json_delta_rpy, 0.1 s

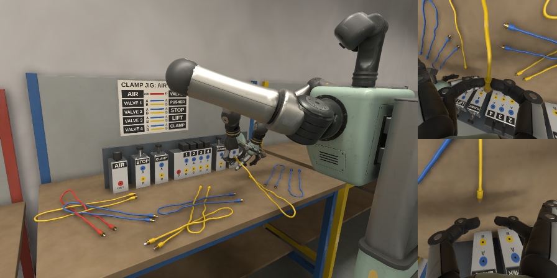R 593 -65 71, 26 4 -96, 3 100 5, 23, tips 0 -22 129, 23 99 132, 0 19 130, -23 103 129. L 462 131 174, 19 -36 -91, 21 92 -33, 6, tips 0 14 128, 23 -103 129, 0 -11 130, -23 -102 130. Base. Camera -314 812 527, 80 -54 -25, -55 -83 4

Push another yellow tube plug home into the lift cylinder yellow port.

{"right": {"position": {"x": -0.1, "y": -1.5, "z": 0.0}}, "left": {"position": {"x": -0.4, "y": -1.6, "z": 1.0}, "grip": 0.00}}
